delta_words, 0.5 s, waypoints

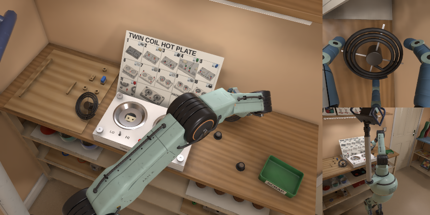R 347 954 727, -10 83 55, 80 -26 54, 120, tips 0 -72 148, 56 32 147, -60 33 148. Base. Camera 1030, 4 80 60, 100 -5 0

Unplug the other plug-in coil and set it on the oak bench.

R left 5 down 23 away 11 tipaway 1 close 15t500530501i464479496m539477497 B500500500
